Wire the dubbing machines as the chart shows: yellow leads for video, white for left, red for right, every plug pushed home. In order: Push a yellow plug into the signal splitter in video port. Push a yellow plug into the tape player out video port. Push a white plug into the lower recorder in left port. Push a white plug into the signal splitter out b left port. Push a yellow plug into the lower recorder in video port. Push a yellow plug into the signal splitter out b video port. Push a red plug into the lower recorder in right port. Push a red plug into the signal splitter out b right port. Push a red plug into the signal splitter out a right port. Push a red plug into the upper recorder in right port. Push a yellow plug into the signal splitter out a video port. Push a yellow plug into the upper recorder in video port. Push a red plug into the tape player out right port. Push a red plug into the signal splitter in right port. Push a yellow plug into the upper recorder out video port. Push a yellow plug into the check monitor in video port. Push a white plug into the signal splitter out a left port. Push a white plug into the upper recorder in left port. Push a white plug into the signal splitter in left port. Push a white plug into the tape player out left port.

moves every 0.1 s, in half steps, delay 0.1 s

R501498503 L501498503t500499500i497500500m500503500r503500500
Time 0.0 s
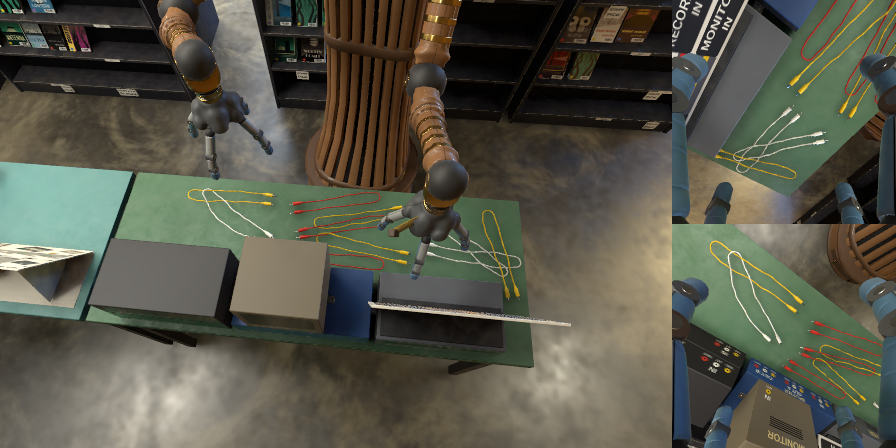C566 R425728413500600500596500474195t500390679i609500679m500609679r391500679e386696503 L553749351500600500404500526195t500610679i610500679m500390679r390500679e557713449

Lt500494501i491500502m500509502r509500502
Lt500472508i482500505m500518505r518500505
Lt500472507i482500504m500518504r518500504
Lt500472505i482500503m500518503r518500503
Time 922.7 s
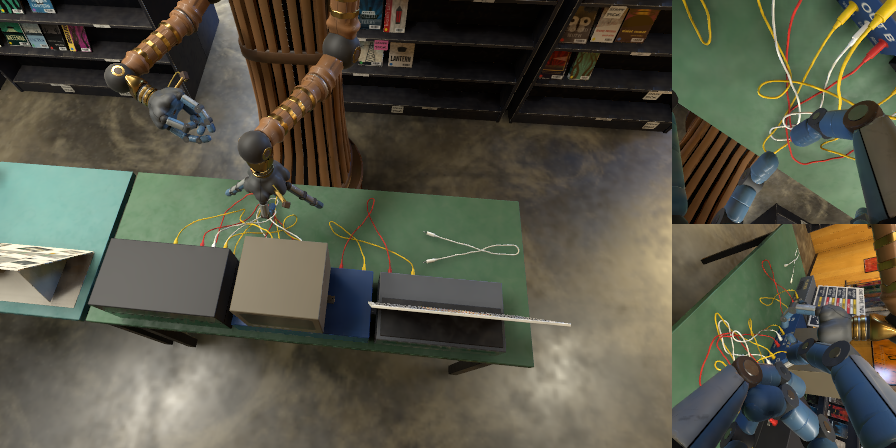C566 R400748435583539460482451415000t500516654i517500679m500476611r483500678e398712552 L449779393501600500484500401025t500523663i644500660m500477663r357500660e503715482

B500545499
B500551499
B500555500
Rt500502499 B500559500
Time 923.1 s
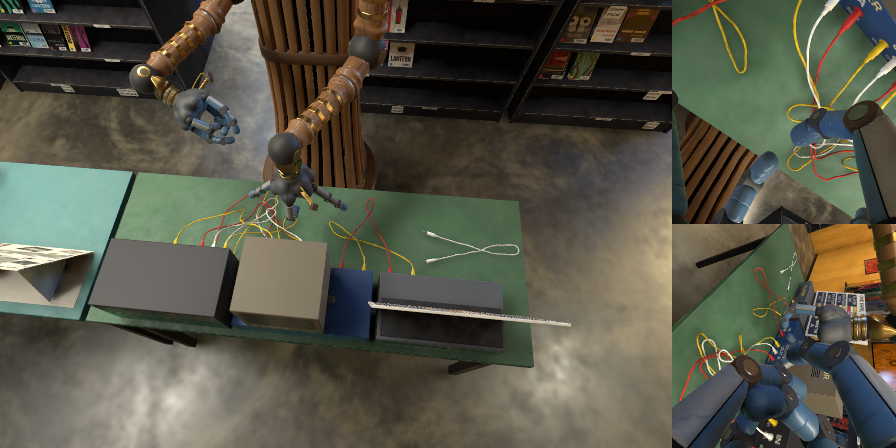C566 R420748434583540460482451415000t500517652i517500679m500476611r483500678e417712550 L468779391500600500484500401025t500523663i644500660m500477663r357500660e522715480

B500563499
Rt500502499 B500565499
Rt500502499 B500567500
Rt500502500 B501568500
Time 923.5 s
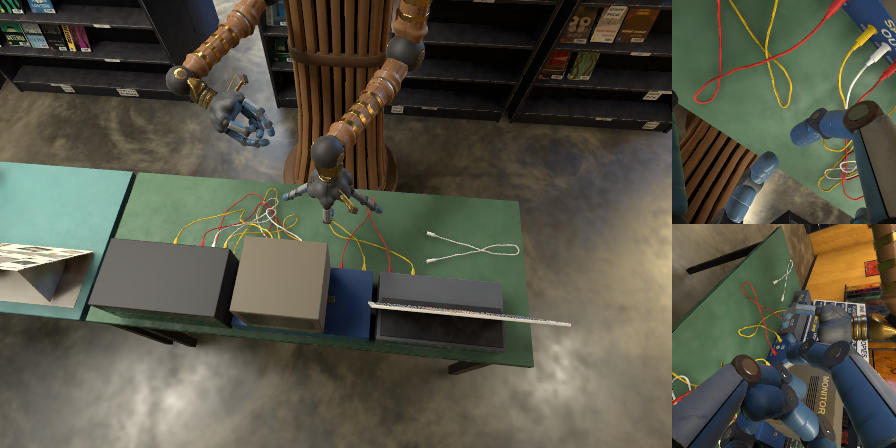C566 R447748431583540460482451415000t500517653i517500679m500476611r483500678e444712547 L495779389500600500484500401025t500523663i644500660m500477663r357500660e549715478

Rt500502500 B501567499
Rt500503498 B500565499
Rt500504495 B500562500
B500559500
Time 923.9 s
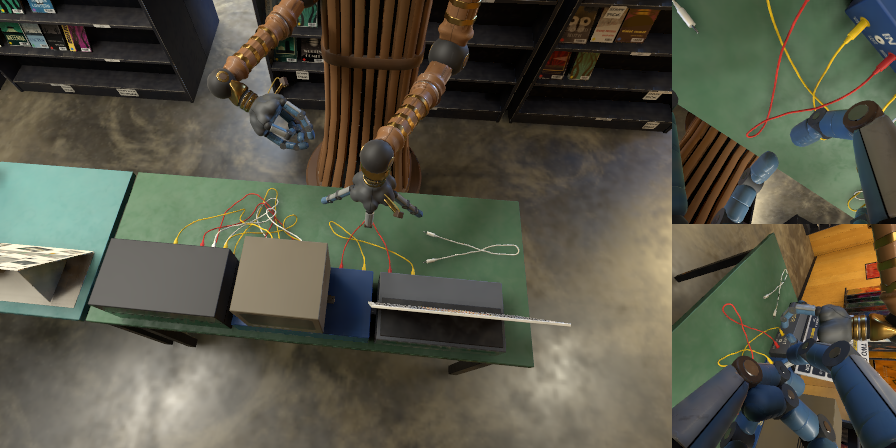C566 R477748428583540460482451415000t500515656i517500679m500476611r483500678e474712544 L525779385500600500484500401025t500523663i644500660m500477663r357500660e579715474

Rt500504494 B500555500
B500550499
B500543499
B500537500
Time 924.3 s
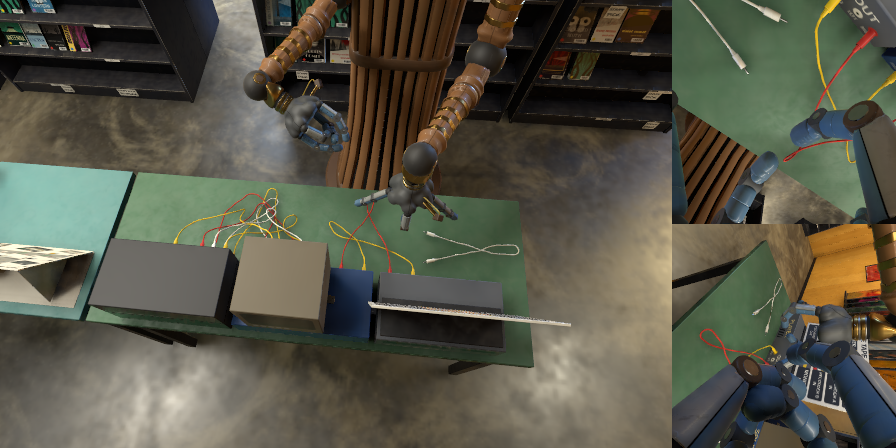C566 R502748425582540460482451415000t500517652i517500679m500476611r483500678e498712542 L549779383500600500483500401025t500523663i644500660m500477663r357500660e603715472

Rt500502498 B500530500
Rt500502499 B500522500
B500514500
Rt500502499 B500507500
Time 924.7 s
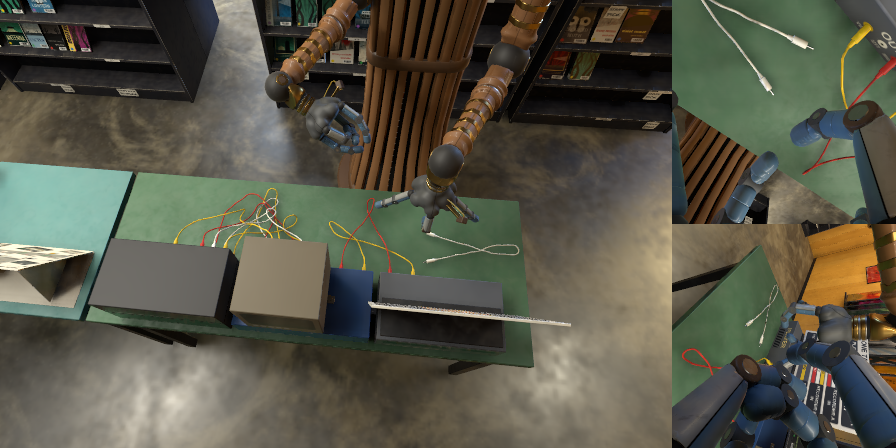C566 R515748424582540460482451415000t500517652i517500679m500476611r483500678e512712540 L563779381500600500483500401025t500523663i644500660m500477663r357500660e617715470

Rt500502499
Rt500502500
Rt500502500
hold
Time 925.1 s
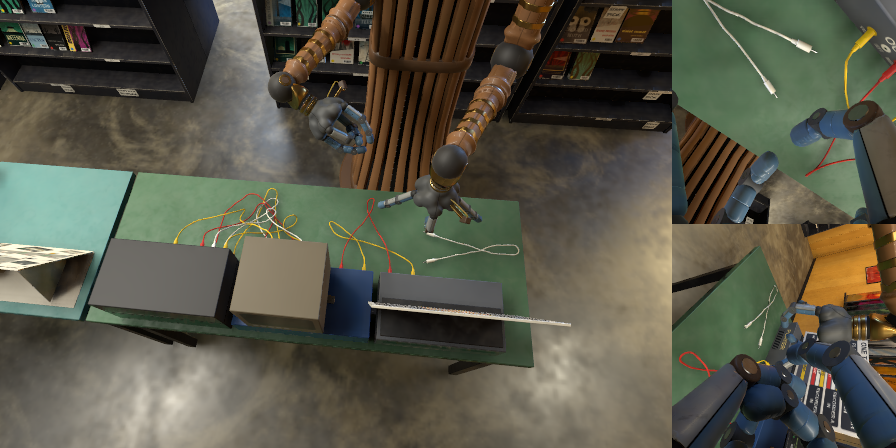C566 R516748424582540460482451415000t500516655i517500679m500476611r483500678e514712540 L564779381500600500483500401025t500523663i644500660m500477663r357500660e619715470

Rt500504495
hold
Rt500504494
hold
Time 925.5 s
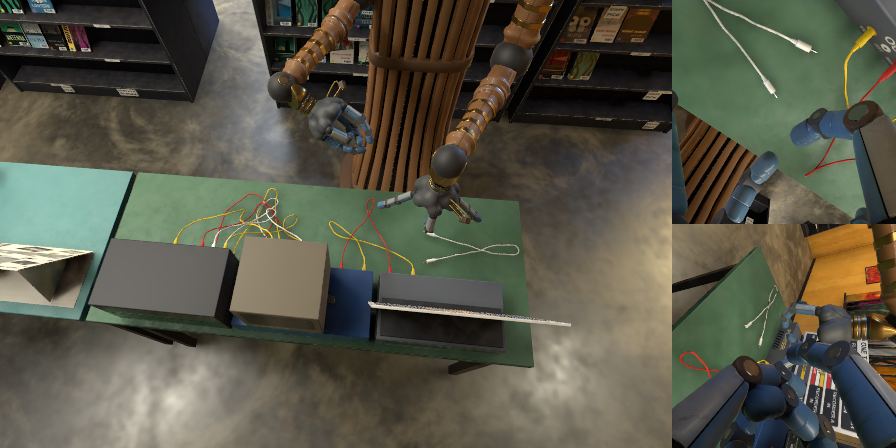C566 R516748424582540460482451415000t500516654i517500679m500476611r483500678e514712540 L564779381500600500483500401025t500523663i644500660m500477663r357500660e619715470

hold
R501502503 L501502503
R501512503e499514497 L502512501e499512497
R502526501t500502498e499530497 L502526501e499530497
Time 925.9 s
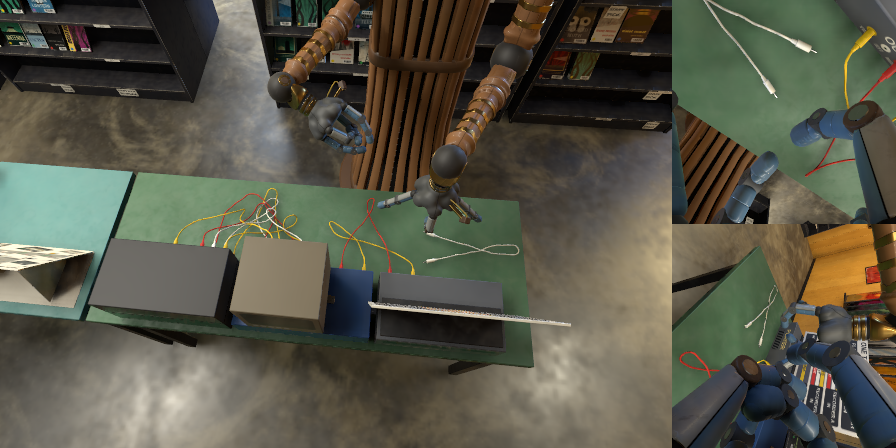C566 R516748424582540460482451415000t500517652i517500679m500476611r483500678e514712540 L564779381500600500483500401025t500523663i644500660m500477663r357500660e619715470

R502540501t500502499e499542497 L502540501e501540498
R502550501e499542497 L502550501e501542498
R501548503t500502500e499542497 L501548503e500540500
R503542504t500502500e498540499 L501540503e500540500
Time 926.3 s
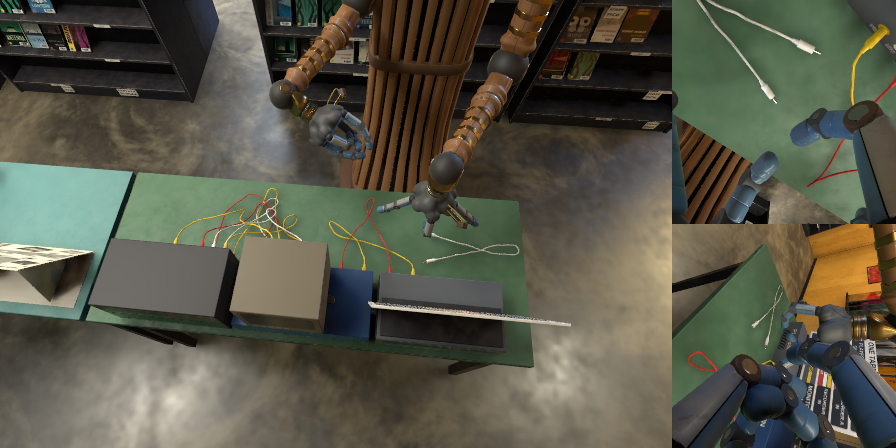C566 R516757424582540460482451415000t500517653i517500679m500476611r483500678e514719540 L564788381500600500483500401025t500523663i644500660m500477663r357500660e619723470

R503538504t500502500e500540500 L501536503e500540500
R501536503t500503498e499542497 L501538503e499540497
R502536501t500504495e499542497 L502538501e499540497
R502530501e499542497 L502530501e499540497
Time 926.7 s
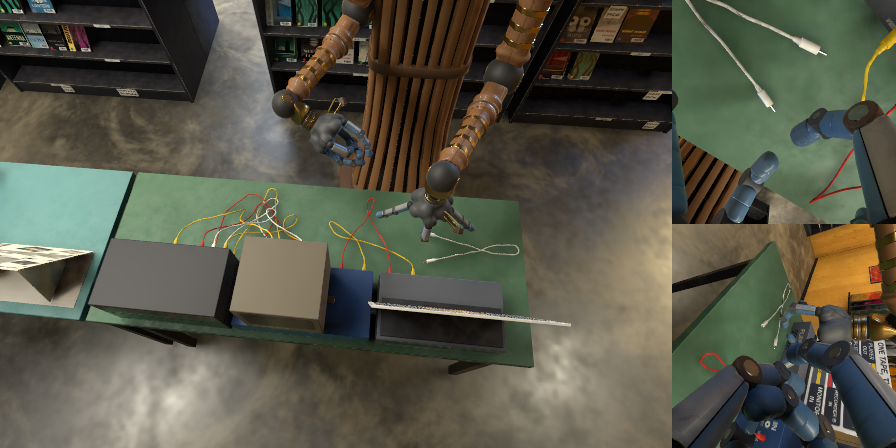C566 R516766424583540460482451415000t500515656i517500679m500476611r483500678e514728540 L564797381500600500483500401025t500523663i644500660m500477663r357500660e619732470

R502516501t500504494 L502514501
hold
hold
hold
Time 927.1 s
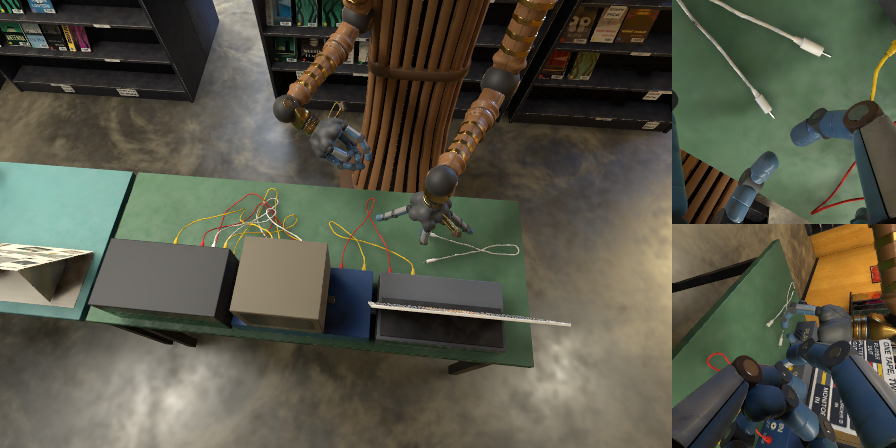C566 R516770424583540460482451415000t500517652i517500679m500476611r483500678e514734540 L564801381500600500483500401025t500523663i644500660m500477663r357500660e619737470

Rt500502498 L501500503
Rt500502499
L508508502500502500500
Rt500502499 L515522501
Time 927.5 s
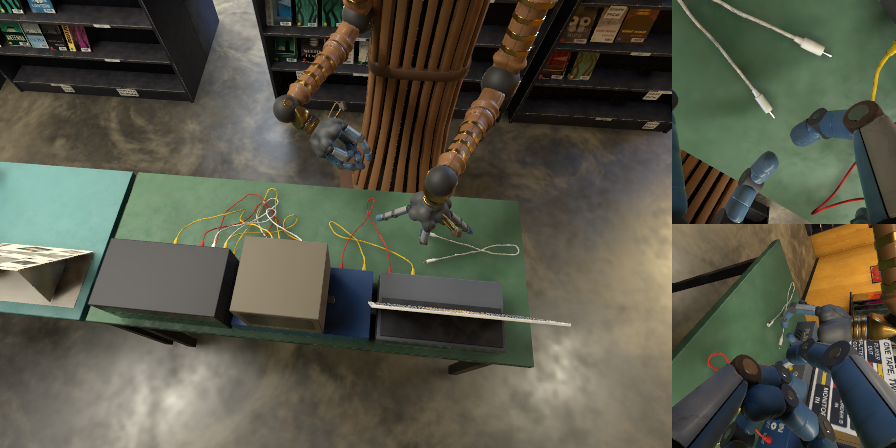C566 R516771424582540460482451415000t500517653i517500679m500476611r483500678e514734540 L564802381500600500483500401025t500523663i644500660m500477663r357500660e619737470

Rt500502499 L523534503500504500500
Rt500502500 L528542503499506502500
Rt500502500 L528544503499506502500
Rt500502498 L526544502499506502500
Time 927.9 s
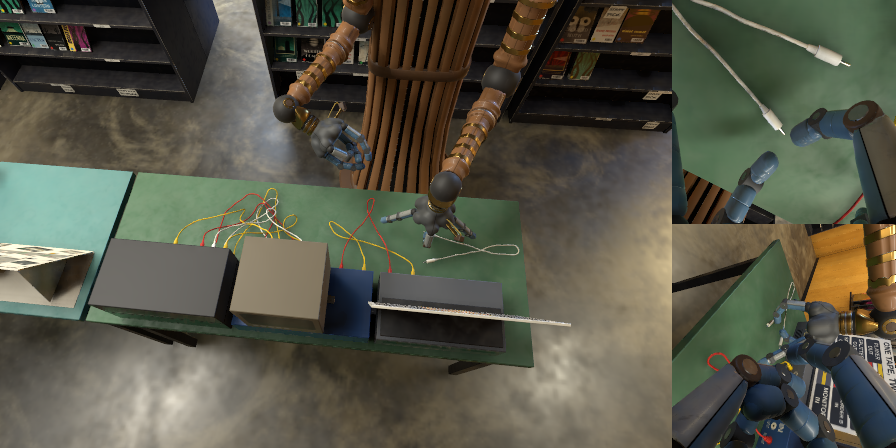C566 R516771424582540460482451415000t500516655i517500679m500476611r483500678e514734540 L569810381500600500480500402025t500523663i644500660m500477663r357500660e620737472

Rt500504495 L520538501
Rt500504494 L509528500500502500500
Rt500504495 L502518501
Rt500503496 L502514501
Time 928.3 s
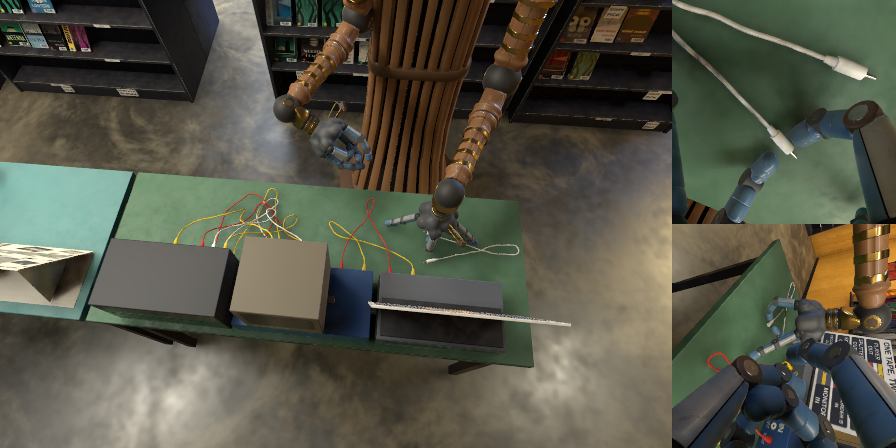C566 R516771424582540460482451415000t500517653i517500679m500476611r483500678e514734540 L572818381500600500477500403025t500523663i644500660m500477663r357500660e620737473

L502510501
hold
hold
Rt500502499 Lt500501501
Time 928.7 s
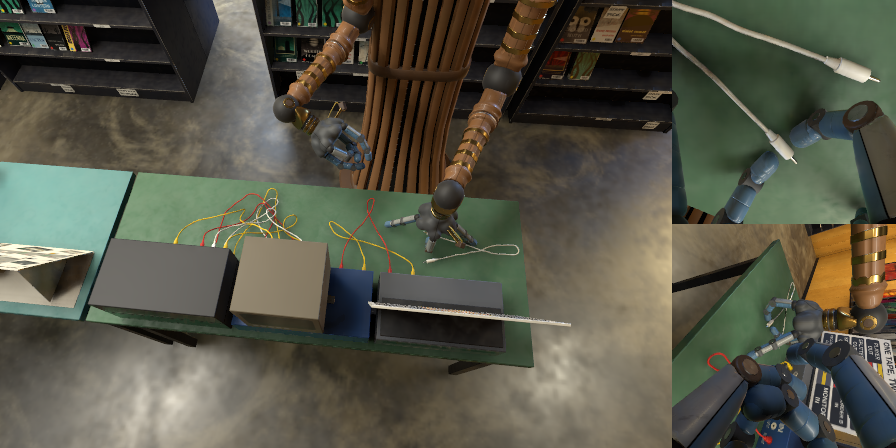C566 R516771424582540460482451415000t500517652i517500679m500476611r483500678e514733540 L572819381500600500477500403024t500522662i644500660m500478662r357500660e620737473

Lt500500501i502500498m500500501r497500498
Rt500502499 Lt500494501m500506501
Rt500502499 Lt500495500m500504500
Rt500502500 Lt500497498i502500498m500505497r501500501
Rt500502500 Lt500495496i498500502m500509494r508500506
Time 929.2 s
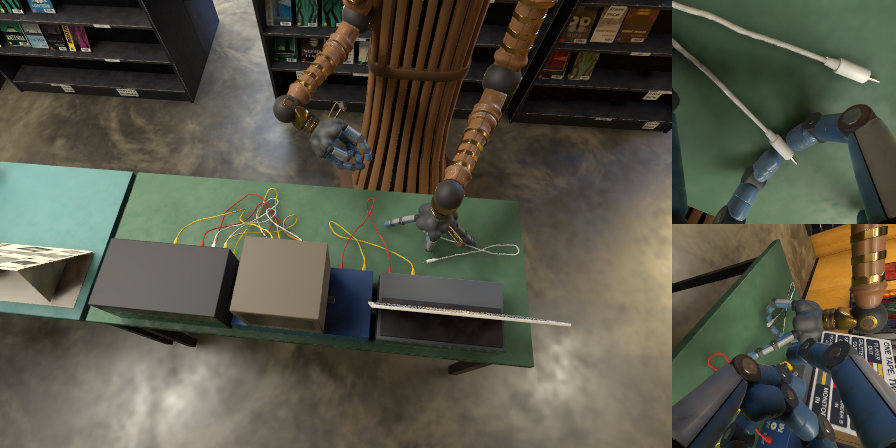C566 R516771424582540460482451415000t500516654i517500679m500475611r483500678e514734540 L573819381500600500477500403015t500517662i642500661m500482662r355500658e620737473

Lt500494496i494500505m500511493
Rt500504495 Li491500507m500508496r508500506
Li490500508r508500506
Rt500504494 Lt500496498i490500507r508500506
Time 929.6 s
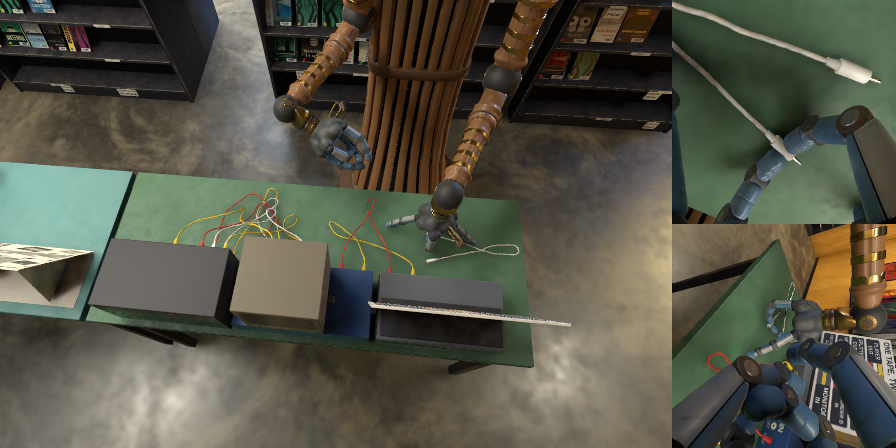C566 R516771424582540460482451415000t500516655i517500679m500476611r483500678e514734540 L573819381500600500477500403006t500514659i640500663m500488658r360500662e620737473

Li491500507m501506497r508500506
Lr508500506
Lt500496498m500507496
L501498503t500495498i491500507
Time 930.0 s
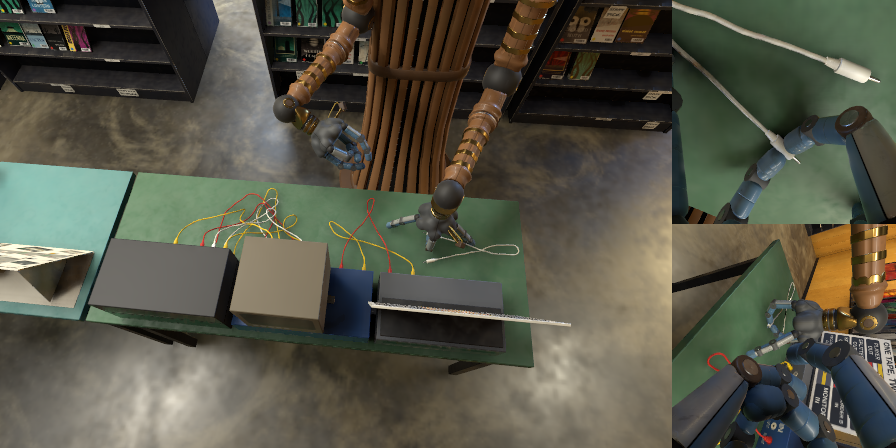C566 R516771424582540460482451415000t500517652i517500679m500476611r483500678e514734540 L573819381500600500477500403005t500514660i638500664m500488659r362500664e620737473

Rt500502499 L501492503t500495497r508500506
L500486504t500495497m501507495r508500505
Rt500502499 L500484504t500495497m501508495r508500505
Rt500502499 L502482505r508500505
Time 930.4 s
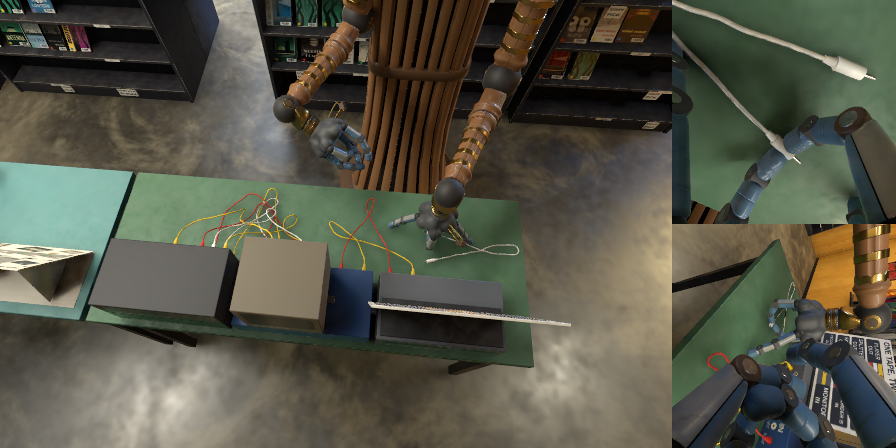C566 R516771424582540460482451415000t500517653i517500679m500476611r483500678e514734540 L572817381500600500477500403005t500513661i629500671m500488660r370500670e620738474

Rt500502500 L503480504r508500505
Rt500502500 L501484503t500494496r508500504
Rt500502498
Rt500504495
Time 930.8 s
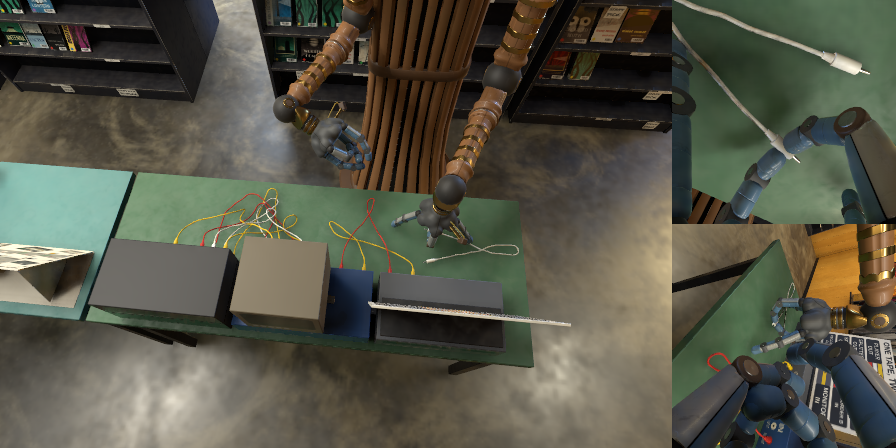C566 R516771424582540460482451415000t500515656i517500679m500476611r483500678e514734540 L573813382500600500477500403005t500513661i628500672m500488660r380500675e620738474

Rt500504494 Lm500509494r504500501
Rt500504495
hold
R504500502 L501496503500498500500
R510502498 L503486504503490504500
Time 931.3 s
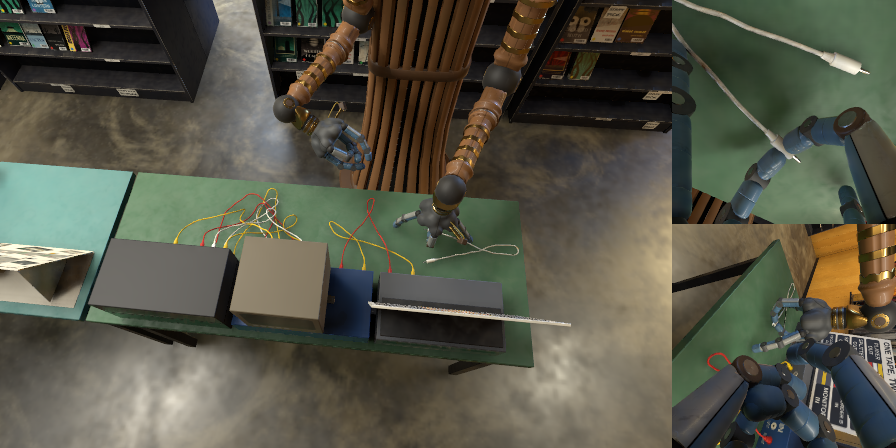C566 R516771424582540460482451415000t500517652i517500679m500476611r483500678e514734540 L573814382500600500477500403005t500513661i628500672m499488661r385500677e620738474

R516506495 L505478507504482509500
R521510495t500502498 L506472510507476513500
R523510494t500502499 L505470512510472512500
R524510492 L506470510510472512500
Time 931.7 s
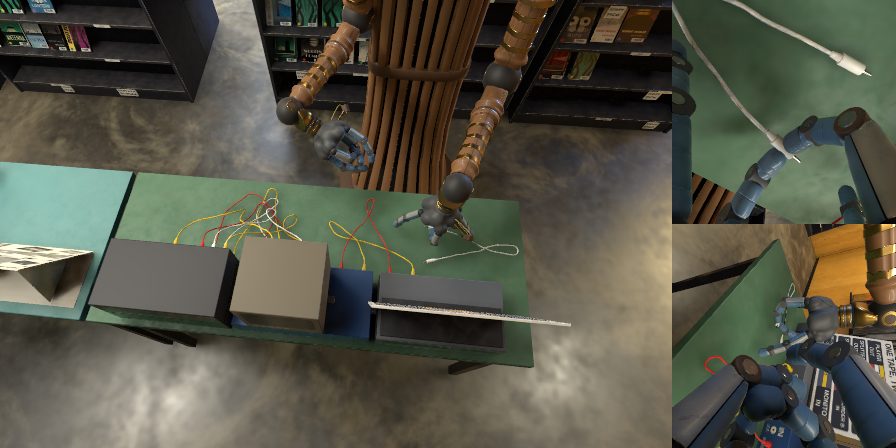C566 R519772423583540460482451415000t500517652i517500679m500476611r483500678e514733540 L573809383494600503489502401005t500513661i628500672m499488661r385500677e621738476

R524510492t500502499 L506472510510472512500
R525510490t500502500 L505478512509472513500
R529512487t500502500 L504482511509472513500
R529512487t500502498 L503486508510472512500
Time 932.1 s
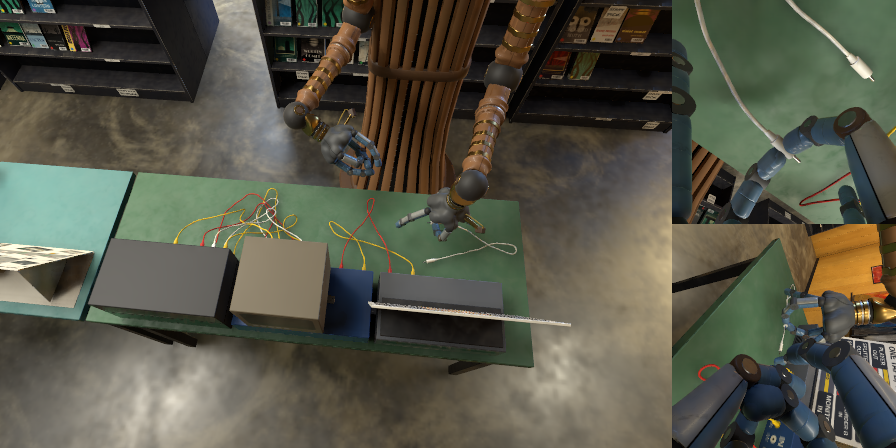C566 R525775420583540460482451415000t500516655i517500679m500476611r483500678e514733540 L573803385483598507511509401005t500513661i628500672m499488661r385500677e622738478

R526512488t500504495 L502490505510472512500
R528512489t500504494 L503494508509472513500
R530512490t500504495 L504496509509472513500
R530512490t500503496 L504496509507472513500
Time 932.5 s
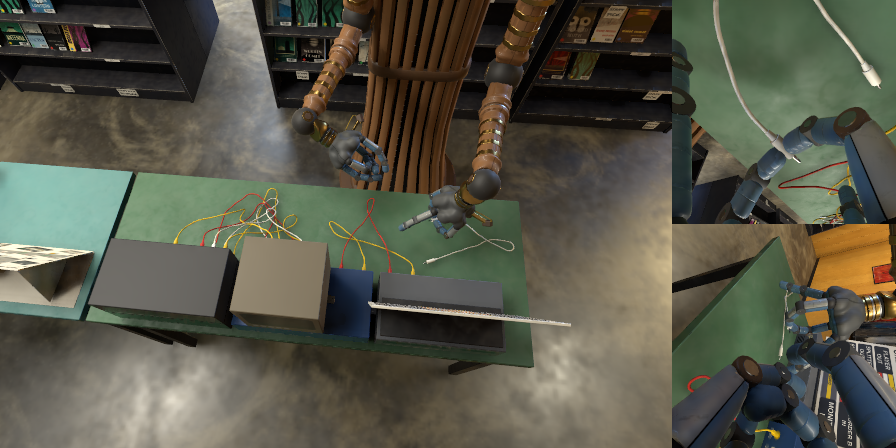C566 R531778417583540460482451415000t500516654i517500679m500476611r483500678e514734540 L573801387472596509531518407005t500513661i628500672m499488661r385500677e623739480

R528512489 L503494508507472513500
R529512487 L503496508509472513500
R530512488 L505496507510472512500
R529512487t500502499 L504496509510472512500
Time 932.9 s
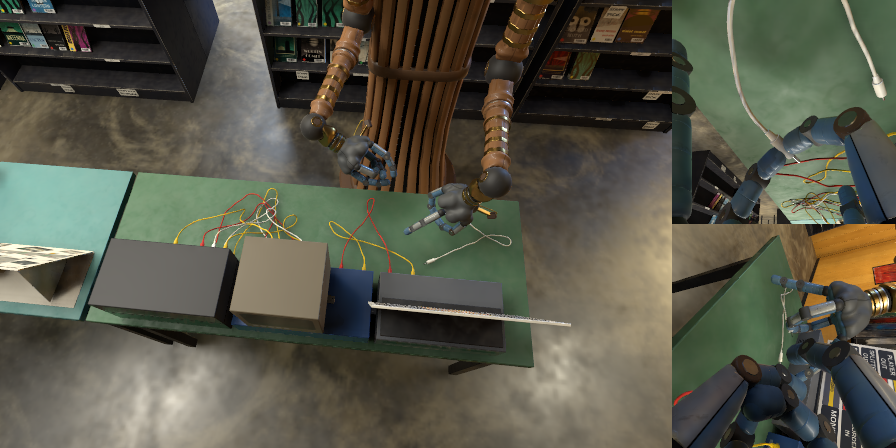C566 R537781414583540460482451415000t500517652i517500679m500476611r483500678e514734539 L574800388461592507548527417005t500513661i628500672m499488661r385500677e624739484

R528514489 L504498509509472513500
R530512490t500502499 L503498508507472513500
R532510489t500502499 L503496508507472513500
R529512487t500502500 L504498509509472513500
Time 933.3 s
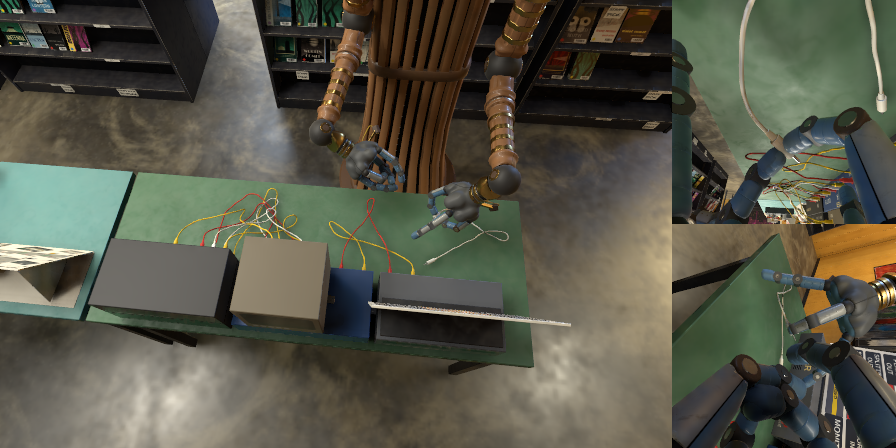C566 R544784411583540460482451415000t500517653i517500679m500476611r483500678e514734538 L574799389452587504562538431005t500513661i628500672m499488661r385500677e624739489

R529514487t500502500 L503498508509472513500
R528514489 L501496507507472513500
R527514491t500504495 L503496508507472513500
R527514491 L504498506507472513500
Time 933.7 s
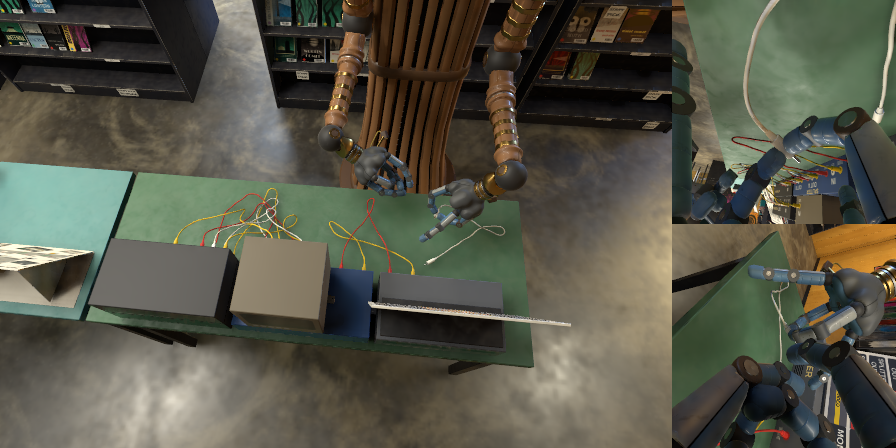C566 R550787408583540460482451415000t500515656i517500679m500476611r483500678e513735536 L574799390443582498571548449005t500513661i628500672m499488661r385500677e624739496

R529512487t500504494 L501498507509472513500
R529510487499498502500 L502498505509472513500
R524510487 L503500508509472513500
R522510491 L501500507507472513500
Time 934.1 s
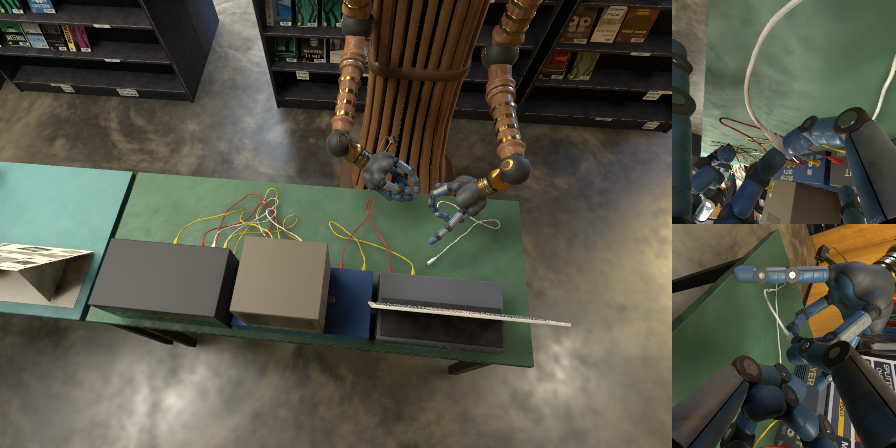C566 R557790405583540460483451415000t500517652i517500679m500476611r483500678e513736533 L575798391436577490575558468005t500513661i628500672m499488661r385500677e623739502

R521510493 L501498507508472511500
R519508494t500502498 L502496505508472511500
R517506493t500502499 L500500504507472513500
R514508494 L500502504507474513500e486500529
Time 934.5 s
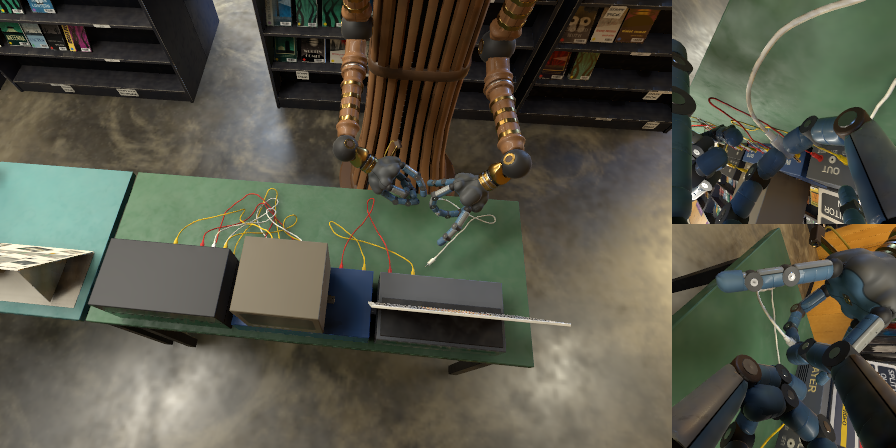C566 R561793403583540461483451415000t500517652i517500679m500476611r483500678e513736531 L575798392433572481574566489005t500513661i628500672m499488661r385500677e622738509

R513508497t500502500 L500500504506478510500
R513504497t500502500 L499498502505482507500
R512502499t500502500 L498498504504488506500
Rt500503498 L501500503501494503500
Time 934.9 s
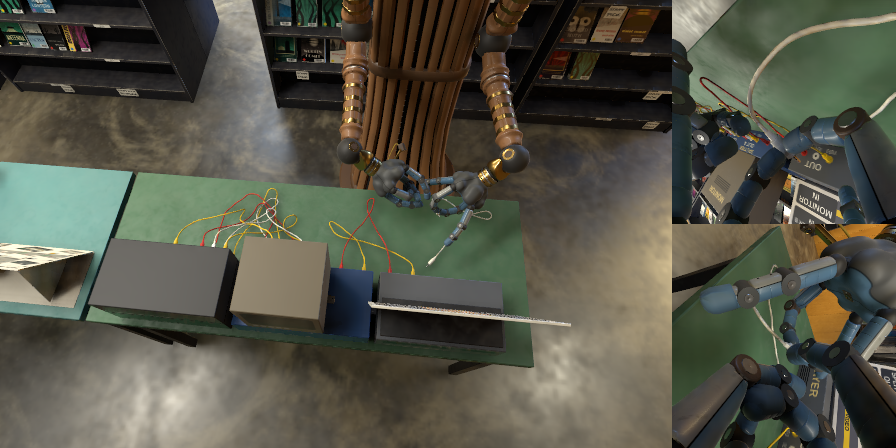C566 R564794402583540461483451415000t500516655i517500679m500476611r483500678e512737529 L575798392432568473569572505005t500513661i628500672m499488661r385500677e619738514

Rt500504495
L499498502
Rt500504494
hold
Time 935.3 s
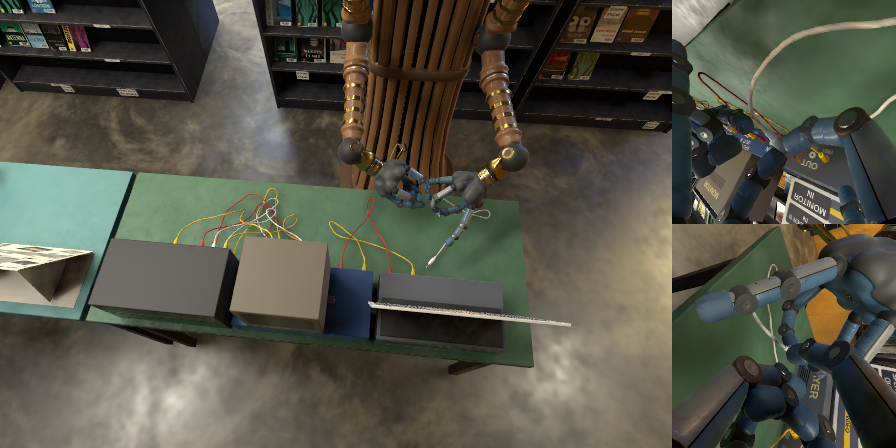C566 R565795402583540461483451415000t500517654i517500679m500476611r483500678e512737529 L575798392432567471568573507005t500513661i628500672m499488661r385500677e619737515

hold
R499498502
Rt500502498 L499500502
Rt500502499
R499500502 L499498502
Rt500502499
Rt500502499
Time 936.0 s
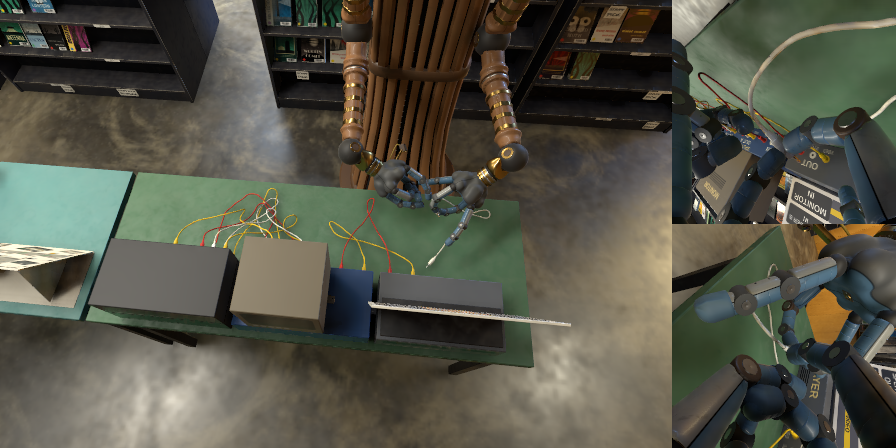C566 R565795402583540460483451415000t500517653i517500679m500476611r483500678e512737529 L575798392432567471568573507005t500513661i628500672m499488661r385500677e619737515

R509502500501504498500t500502500
R519506498501508498500t500502500
R527510496499510497500t500502498
R530512495499510497500t500504495
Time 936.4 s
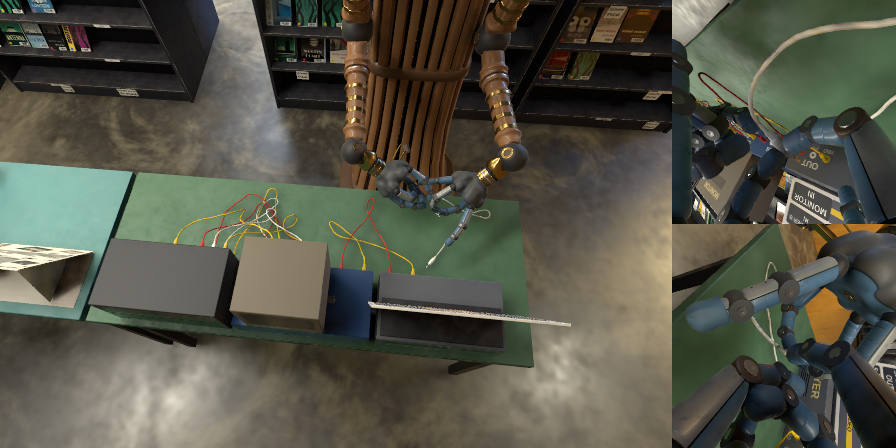C566 R568796401582539458480451415000t500515656i517500679m500476611r483500678e513737530 L574798392432567471568573507005t500513661i628500672m499488661r385500677e619737515

R526512493498508499500t500504494
R519508489t500504495
R511504492t500503496
R504500497
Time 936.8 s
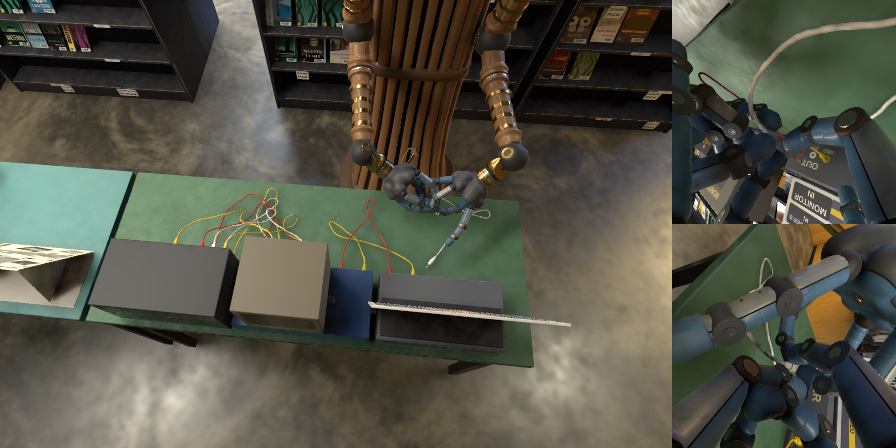C566 R573798398580538454475451417000t500517652i517500679m500476611r483500678e513737530 L575798392432567471568573507005t500513661i628500672m499488661r385500677e619737515

hold
hold
Rt500502499i495500500r506500500
Ri491500498r507500499
Rt500502499i490500497r508500498
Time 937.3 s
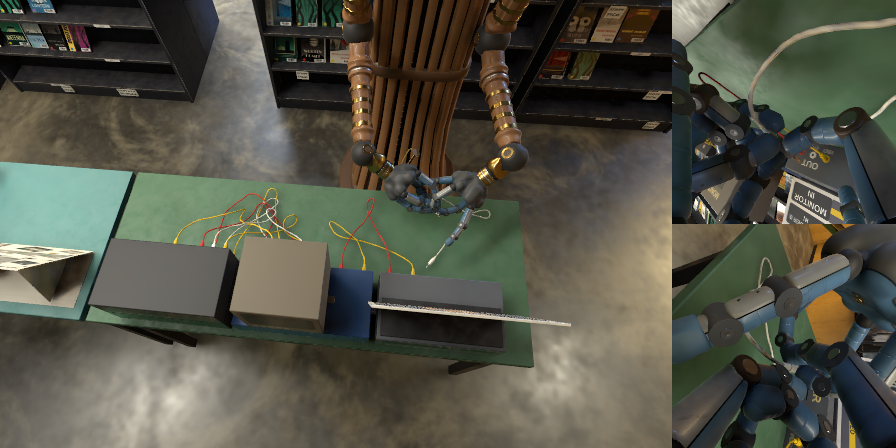C566 R573798398580538454475451417000t500517653i515500679m500476611r485500679e513737529 L575798392432567471568573507005t500513661i628500672m499488661r385500677e619737515

Rt500502499i492500497r508500497
Rt500502500i488499494r510499496 L499498502
Rt500502500i486499493r510499496
Ri485499491r511499495
